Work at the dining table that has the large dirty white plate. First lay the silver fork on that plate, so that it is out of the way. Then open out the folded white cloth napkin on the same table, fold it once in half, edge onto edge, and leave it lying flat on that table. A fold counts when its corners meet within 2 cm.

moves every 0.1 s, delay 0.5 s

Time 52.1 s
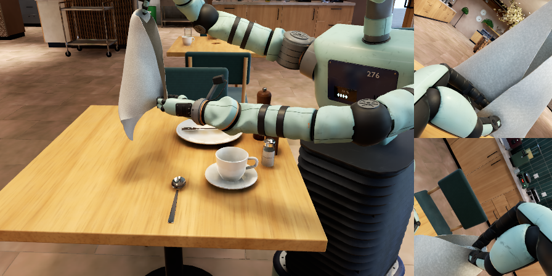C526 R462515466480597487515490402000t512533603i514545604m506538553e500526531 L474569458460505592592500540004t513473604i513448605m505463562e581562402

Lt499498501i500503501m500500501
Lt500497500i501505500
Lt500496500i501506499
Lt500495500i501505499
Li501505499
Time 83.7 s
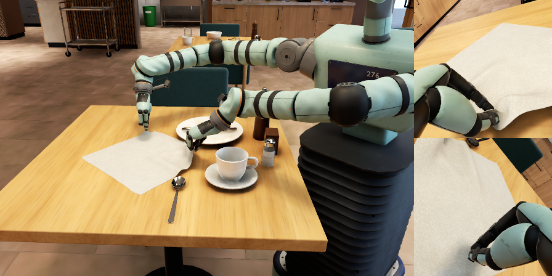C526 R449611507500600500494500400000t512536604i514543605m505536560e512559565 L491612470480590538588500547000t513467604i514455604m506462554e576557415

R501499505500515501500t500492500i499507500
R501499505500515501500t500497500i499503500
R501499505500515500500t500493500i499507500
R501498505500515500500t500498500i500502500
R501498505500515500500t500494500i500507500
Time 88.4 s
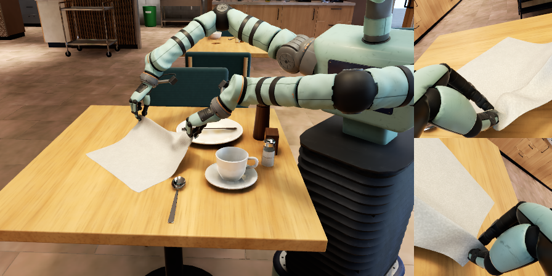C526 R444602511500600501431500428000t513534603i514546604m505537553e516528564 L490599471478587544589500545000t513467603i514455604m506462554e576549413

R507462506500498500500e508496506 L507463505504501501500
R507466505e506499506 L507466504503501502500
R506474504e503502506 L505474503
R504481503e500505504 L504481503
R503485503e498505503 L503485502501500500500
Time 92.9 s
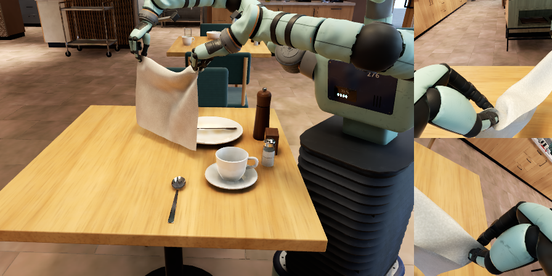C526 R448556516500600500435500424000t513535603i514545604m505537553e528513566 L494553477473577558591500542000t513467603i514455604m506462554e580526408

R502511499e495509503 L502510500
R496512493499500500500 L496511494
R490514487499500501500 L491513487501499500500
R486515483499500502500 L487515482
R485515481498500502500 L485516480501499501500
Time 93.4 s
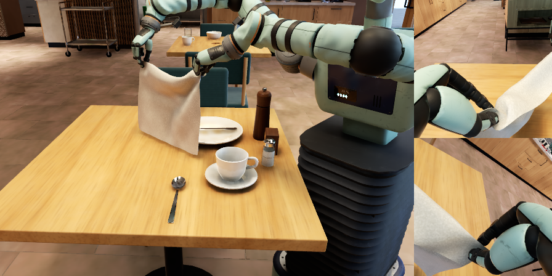C526 R449562518500600500435500424000t513535603i514545604m505537553e529512568 L496558479472576559591500542000t513467603i514455604m506462554e580529407

R484519479498501502500 L484519479501498501500
R482524477498501503500 L482523477501498501500
R481527477497500503500 L481527476501499501500
R482529477 L482530476502499501500
R483531478498500502500 L483532477501498501500t501493498i501507498e498523505
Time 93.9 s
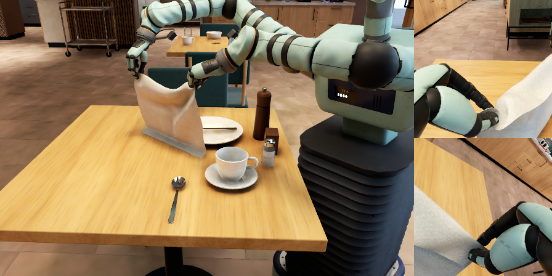C526 R443571511498600498436497424000t513535603i514545604m505537553e521520566 L490567472472575560590500543000t513467603i514455604m506462554e579536405

R484532480498500503500 L485533480501498501500t501491497i501509497m500500499e497522509
R488533484 L489534485499499501500t501490496i501510496e497522512
R493533490 L495534491497499500500t501488495i502512495
R500531498501501500500 L502533500495499498500t501486495i502513494
R506527505502501499500 L508531509492500496500e497508516
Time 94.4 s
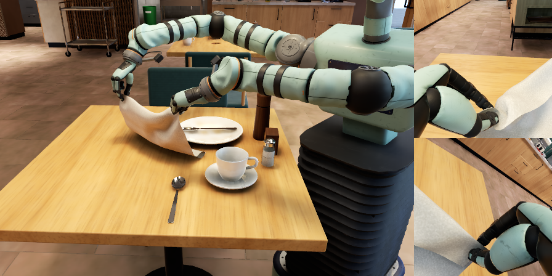C526 R433585499496600494435493424000t513535603i514545604m505537553e511534561 L480581460470573561589499545000t513467603i514455604m506462554e579546405

R509522509503501498500 L512526513491501496500t501489496i502510496e496500517
R510518510503501498500 L513522514491500496500t502488495i502512495e497501515
R510515509 L513519514492500496500t502487495e498504514
R509513508502500499500 L512516511493500497500t502489496i502511495e499509512
R505505505 L508507507496500498500t501494498i501506498e500507508
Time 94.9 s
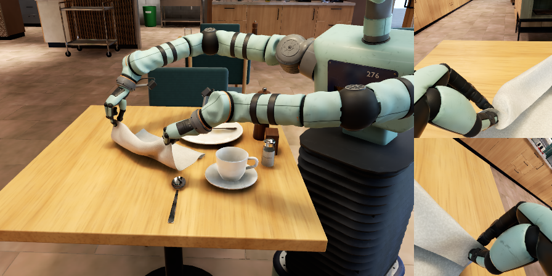C526 R429604494495600494435492424000t513535603i514545604m505537553e505547555 L476601455471577557589500546000t512466603i514456604m506462553e577557409

L504501502t501496499i501505499
hold
Li501506498
Lt501493498m500500501
hold
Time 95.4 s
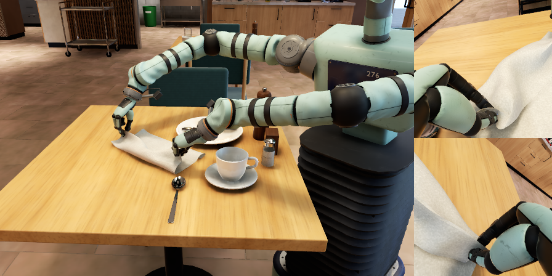C526 R433613499498600498434497425000t513535603i514545604m505537553e506548557 L481613462476586546589501545000t512465603i514456604m506462553e576558416

L503498501
hold
hold
hold
hold
hold
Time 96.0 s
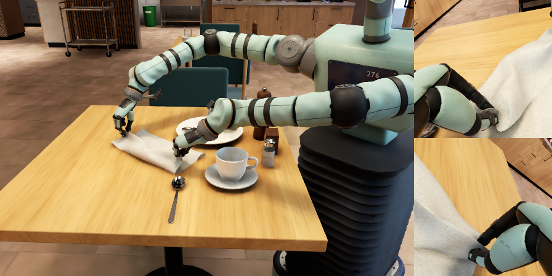C526 R433614499498600498434498425000t513535603i514545604m505537553e506549557 L481613462477586545589500545000t512467604i514456605m506462553e576558416

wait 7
R501497500 L502497499
R499492496499500500500 L499491495503500502500
R495485492498500501500 L495483490506500503500
R492479490498500502500 L492476485508500504500
R491475488498500503500 L490472483509499505500
R493473488498499503500 L490470485509499505500
R494471491498499502500 L492469487508500504500
R495471493498500502500 L494468490506500504500
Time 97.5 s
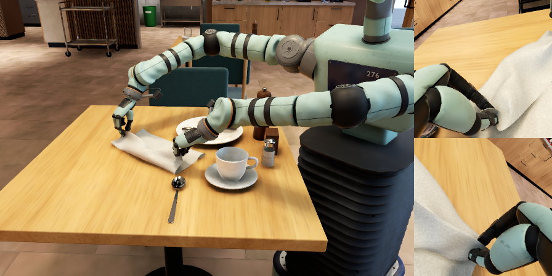C526 R432613498498600498434497425000t513535603i514545604m505537553e506549557 L481612461476585547589500545000t512467604i514456605m506462554e576558415

R497472494 L497470493505500503500
R498475496499500501500 L499474495
R500478498 L500477497502500501500e499489501
R501480499 L501478499
R501480499 L502479499
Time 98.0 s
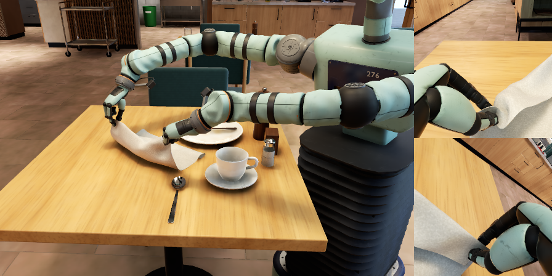C526 R427598492494600493435491424000t513535603i514545604m505537553e504547553 L474595453469574560589500546000t512467604i514456605m506462554e577554409

R501480499 L502480499
R501482500 L502482500
R501488500 L502488500
hold
L503498500
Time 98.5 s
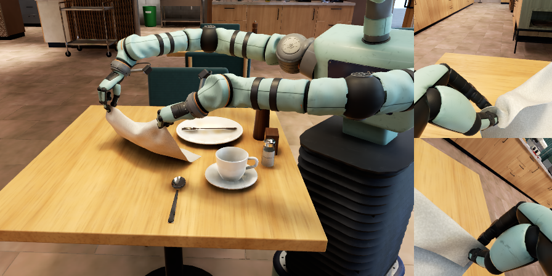C526 R426588490493599492435490424000t513535603i514545604m505537553e504544552 L473584451468571563589500546000t512467604i514456605m506462554e578549408

hold
hold
hold
hold
hold
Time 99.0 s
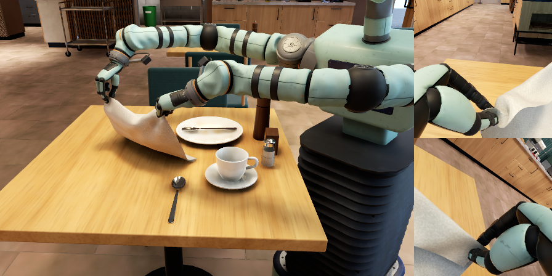C526 R425581490493599492435490424000t513535603i514545604m505537553e504543551 L472577451468571563589500546000t512467604i514456605m506462554e578546408

R507491506 L507492506
R512484511501500499500 L513484512499501500500
R515479515 L517478516
R517477517501500499500 L519476519499502500500
R518476518502500498500 L519475520499502499500
R517476519502500498500 L519476520499502499500t502492498i501507498
R517478519502500498500 L518478518499502499500t502493498i501506498
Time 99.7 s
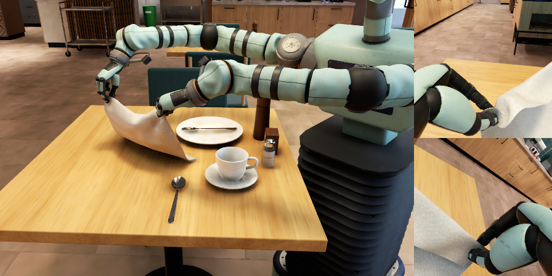C526 R426580491493599493435490424000t513535603i514545604m505537553e505542553 L473576452468571563589500546000t512467604i514456605m506462554e578545407

R517481518502500498500 L517480517499502500500e501484503
R517482518 L517482517499502500500
R517483518501500498500 L517483517499502499500
R516486517502499498500 L515486516500502499500i501507498
R515489515 L514489515500502500500
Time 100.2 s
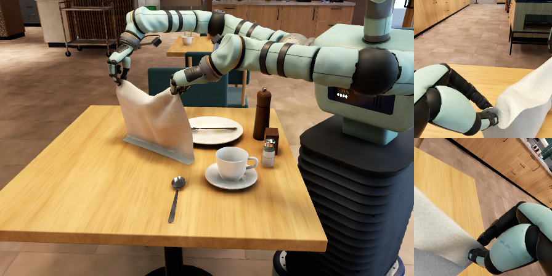C526 R434569500495600495435493424000t513535603i514545604m505537553e512531560 L482564462470572562590500544000t512467604i514456605m506462554e579536404

R513492513501500499500 L513492513
R512494512 L511494511t501492497
R511496511 L511496511499501500500
R511496511501500499500 L511497511
R511497511 L511497510
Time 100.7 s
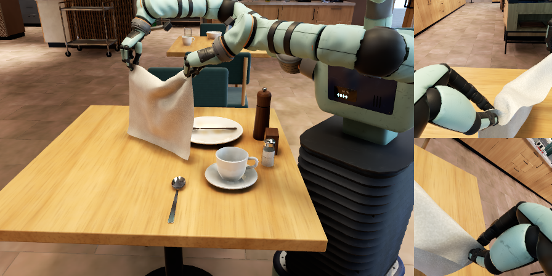C526 R442561510498600498435498424000t513535603i514545604m505537553e521521566 L490556471472574562591500541000t512467604i514456605m506462554e581528405

R510497510 L510497509
R507497506 L507497505
hold
hold
L501499500
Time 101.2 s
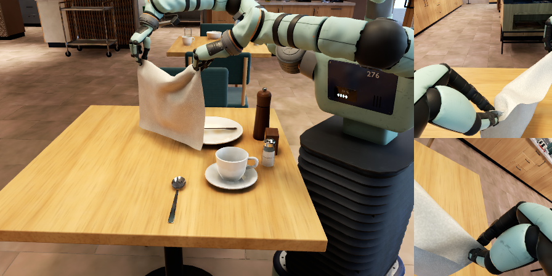C526 R448558517499600500435499424000t513535603i514545604m505537553e528514568 L495553478473574562592501539000t512467604i514456605m506462554e581525407

hold
hold
hold
R502498500
hold
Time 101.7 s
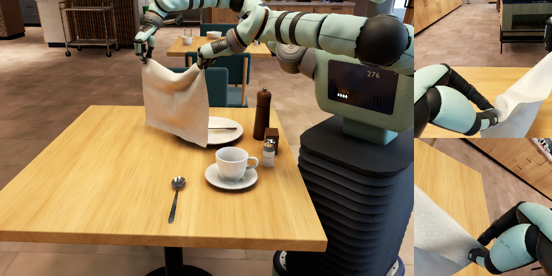C526 R451558520500600500435500424000t513535603i514545604m505537553e531513569 L498553480473574562592501539000t512467604i514456606m506462554e581523407

hold
hold
hold
hold
hold
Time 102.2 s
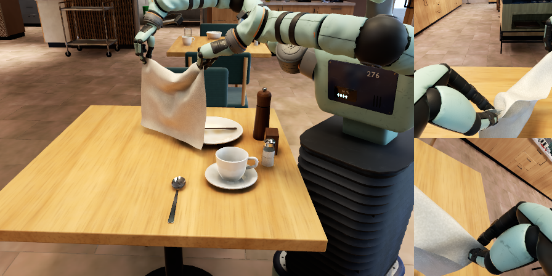C526 R451558520500600500435500424000t513535603i514545604m505537553e531513569 L498553481474574562592501539000t512466604i514456606m506462554e581523407

Lt502493498
hold
hold
hold
hold
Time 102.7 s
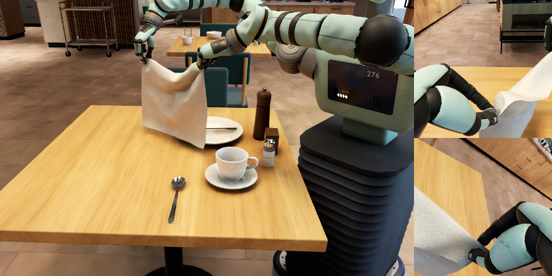C526 R451558520500600500435500424000t513535603i514545604m505537553e531513569 L498553481474574562592501539000t512466604i514455606m506462554e581523407

hold
hold
hold
hold
hold
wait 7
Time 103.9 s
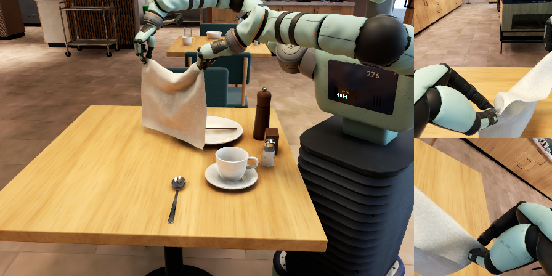C526 R451558520500600500435500424000t513535603i514545604m505537553e531513569 L498553481474574562592501539000t512465604i514455606m506462554e581523407

hold
hold
hold
hold
hold
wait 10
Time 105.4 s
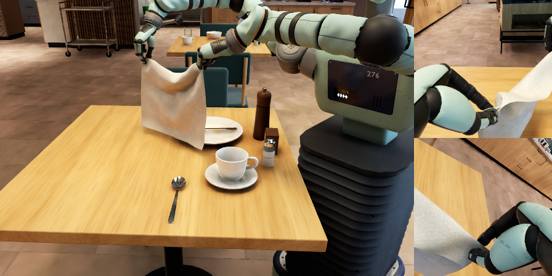C526 R451558520500600500435500424000t513535603i514545604m505537553e531513569 L498553481474574562592501539000t512465604i514455606m506462554e581523407

hold
hold
hold
hold
hold
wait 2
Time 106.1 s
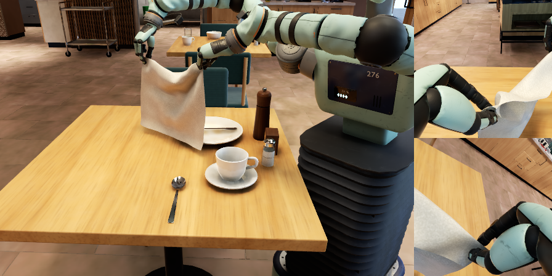C526 R451558520500600500435500424000t513535603i514545604m505537553e531513569 L498553481474574562592501539000t512465604i514455606m506462554e581523407

hold
hold
hold
hold
hold
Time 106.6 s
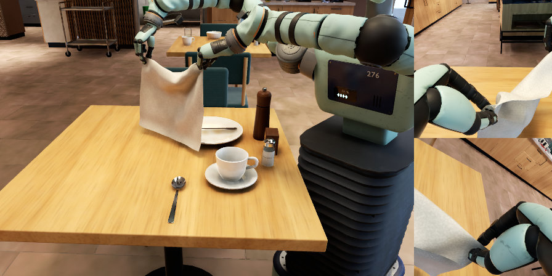C526 R451558520500600500435500424000t513535603i514545604m505537553e531513569 L498553481474574562592501539000t512465604i514455606m506462554e581523407

hold
hold
hold
hold
hold
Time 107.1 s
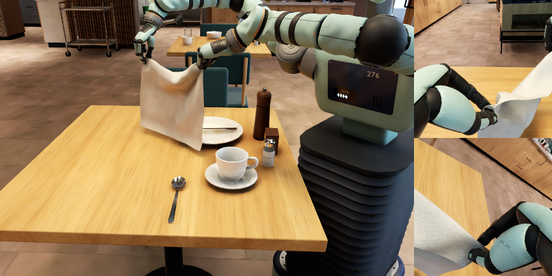C526 R451558520500600500435500424000t513535603i514545604m505537553e531513569 L498553481474574562592501539000t512465604i514455606m506462554e581523407

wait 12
R497504495 L497503494
R491510490 L493508488
R487513485499500501500 L489511484501499500500
R485513482498500502500 L486512481
R484511481498500502500 L485510480e498511498
R483509480498500502500 L484509478501499500500
R482509479 L484510477501498501500
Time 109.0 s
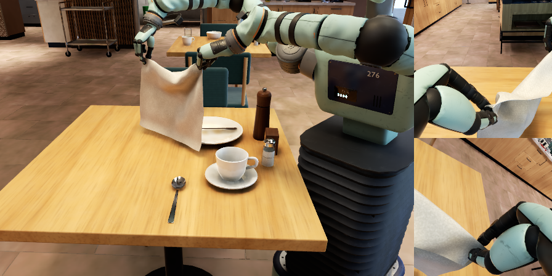C526 R450559519500600500435500424000t513535603i514545604m505537553e530513569 L497554480473574562592501539000t512465604i514455606m506462554e581524407

R481512478499500502500 L483512476
R481516478498500503500 L483516476500498501500
R482520479 L484520477
R484525480498501502500 L486525480501498500500
R486529482498501502500 L487529482501498500500
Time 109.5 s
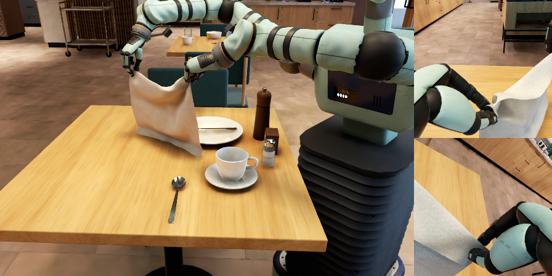C526 R441566509498600497435497424000t513535603i514545604m505537553e519523565 L489560469473573562592500540000t512465604i514455606m506462554e580531404

R489531486499500502500e488522485 L490532485500498501500t502493498i502509497
R491532488499500502500e489519485 L493534489
R494528491499500502500 L495530492500499501500i501508497
R496522494499500502500 L497522494i500509497
R499511496 L500511497
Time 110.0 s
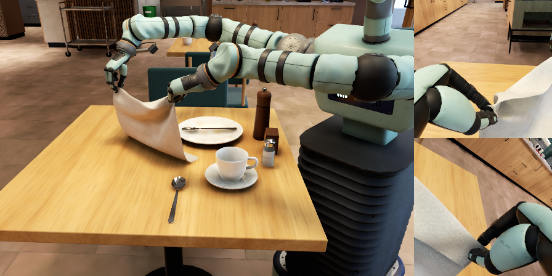C526 R429579496496600494435493424000t513535603i514545604m505537553e506540555 L478573456471572563590499543000t512465604i514455606m506462554e579544405

L502502499
R502498500
hold
hold
L502498500
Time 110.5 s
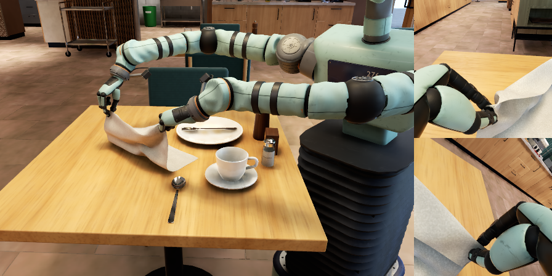C526 R424594491494599492436490424000t513535603i514545604m505537553e503547551 L473589451469572562590500544000t512465604i514454606m506462554e578552407

hold
hold
hold
hold
hold
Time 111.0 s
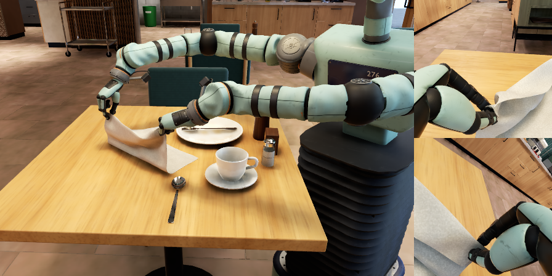C526 R424595491493599492436490424000t513535603i514545604m505537553e503547551 L473590450469572562590500545000t511465604i514455606m506462554e578553407

Le500509503
R501498499 L502499500
R499501496 L500502496502500501500
R495505493499500501500 L496505492503500501500
R492508490498500502500 L494508490504500502500
R491509490498500502500 L493509489504499502500
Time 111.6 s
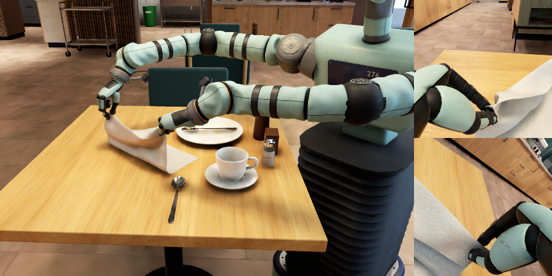C526 R424595491493599492436490424000t513535603i514545604m505537553e503547551 L473589450469572562590500545000t511465604i514455606m506462554e578553407

R493509491498500502500 L493507489503499502500
R495507493498500502500 L496506492502500502500
R502504501500500501500 L505505502499500500500
R509502509501500500500 L514504513495500498500
R514502516502500499500 L521504521492501497500e501490487
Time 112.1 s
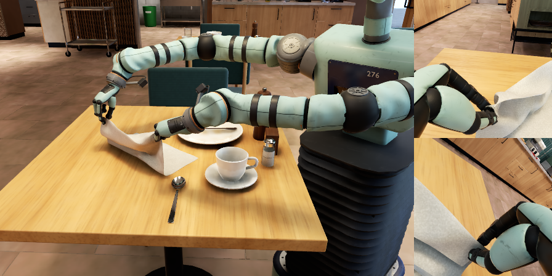C526 R421599487492599490436487424000t513535603i514544604m505537553e502551548 L470593447468568565590500544000t511465604i514455606m506462554e578558409

R516504520503500498500 L524506524490501496500t502492497i502510496
R516508520503500497500 L523511524489501495500t502490497i502511496
R515511518504500496500 L521515523489501494500t502489496i502513495m500500499
R513513514504500496500 L518519520490501494500t502491497i502511496
R510514512503500497500 L514520517491501495500t502489496i502513495
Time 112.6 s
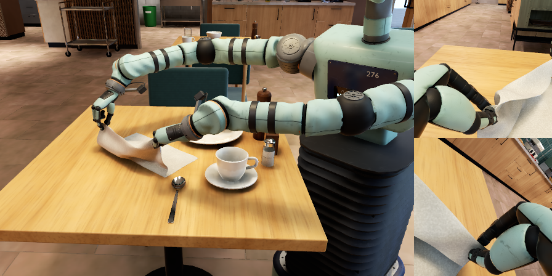C526 R420603488491599490436486424000t513535603i514544603m505537553e501554546 L471597448468570564590500544000t511465604i514455606m506462554e578561412

R508514509503500498500 L511519512492501496500t502493498i502509497
R507512507503500498500 L509517509494501497500
R505510505502500498500 L508516506495501498500
R504509504502500498500 L506514504495500498500m500500501
R503505502 L504508503
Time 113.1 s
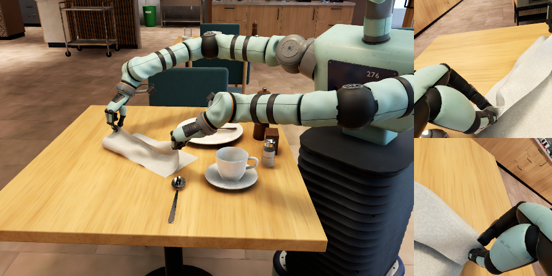C526 R428609497497600496435495424000t513535603i514544604m505537553e505551554 L481607459476584549590500543000t511465604i514455606m506462553e577557411

R502501501
hold
hold
hold
hold
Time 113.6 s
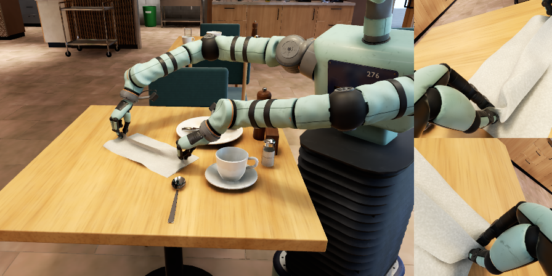C526 R430617501500600500435501424000t513535603i514545604m505537553e505553555 L484617463481590540591500542000t512465604i515454606m506462553e576561418

hold
R502497500
hold
R501497500
hold
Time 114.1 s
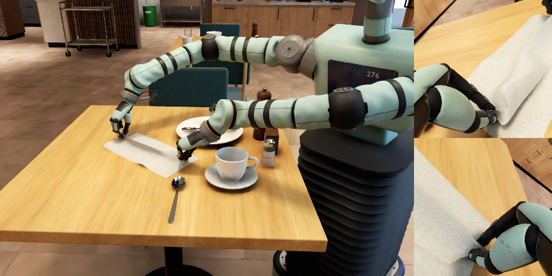C526 R430617501500600501435501424000t513535603i514545604m505537553e505553555 L484617463481590540591500542000t511465604i515455606m506462554e576561418

hold
hold
R502498500
hold
hold
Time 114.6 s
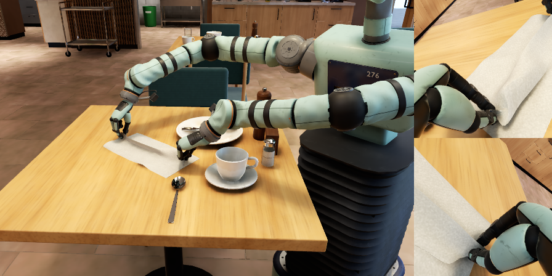C526 R430616501500600501435501424000t513535603i514545604m505537553e505553555 L484617463481590540591500542000t511465604i515455606m506462554e576561418

hold
hold
hold
hold
hold
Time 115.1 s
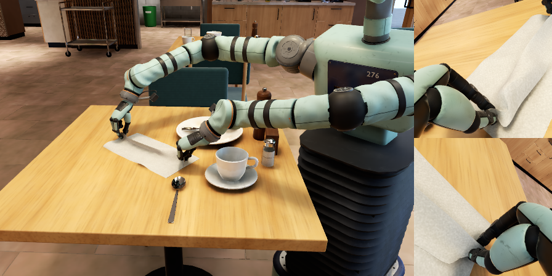C526 R430616501500600501435501424000t513535603i514545604m505537553e505553555 L484617463481590540591500542000t511465604i515455606m506462554e576561418

hold
hold
hold
hold
hold
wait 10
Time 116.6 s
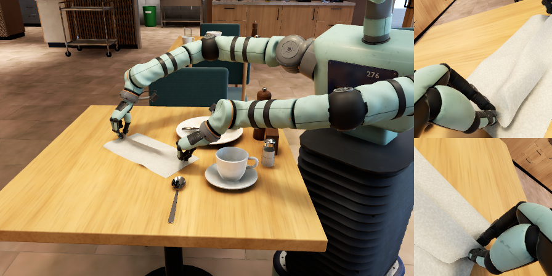C526 R430616501500600501435501424000t513535603i514545604m505537553e505553555 L484617463481590540591500542000t510465604i515456606m506462554e576561418

hold
hold
hold
hold
hold
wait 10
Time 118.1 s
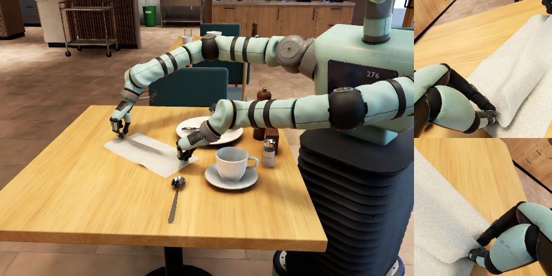C526 R430616501500600501435501424000t513535603i514545604m505537553e505553555 L484617463481590540591500542000t510465604i515456606m506462554e576561418

hold
hold
hold
hold
hold
hold
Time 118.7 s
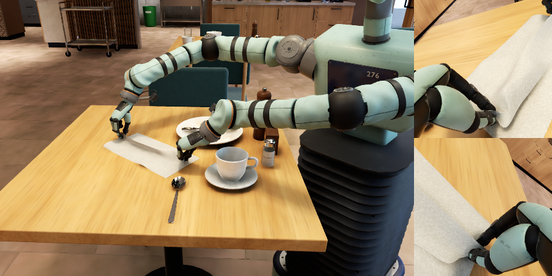C526 R430616501500600501435501424000t513535603i514545604m505537553e505553555 L484617463481590540591500542000t510465604i515456606m506462554e576561418

hold
hold
hold
hold
hold
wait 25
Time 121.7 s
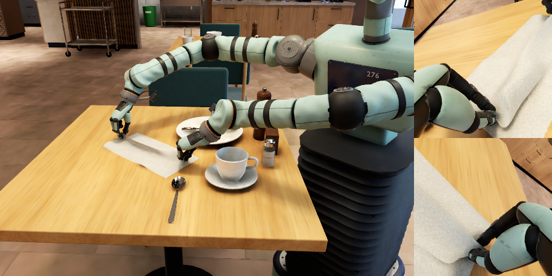C526 R430616501500600501435501424000t513535603i514545604m505537553e505553555 L484617463481590540591500542000t509465604i515456606m506462554e576561418

hold
hold
hold
hold
hold
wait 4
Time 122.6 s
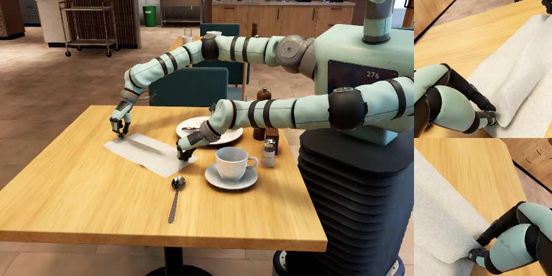C526 R430616501500600501435501424000t513535603i514545604m505537553e505553555 L484617463481590540591500542000t509465604i515456606m506462554e576561418

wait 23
R501496499504500498500
R501493498509500495500
R500491497513499493500
R500491498515499492500
R500492498516500492500
R500494498516500492500
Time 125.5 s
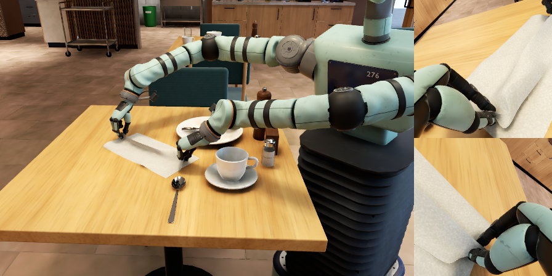C526 R430616501501600501435502424000t513535603i514545604m505537553e505553555 L484617463481590540591500542000t509465604i515456606m506462554e576561418

R501498499515499492500
R501502499512499494500
R501505499503500499500
R501506500492500505500
R501505501486501508500
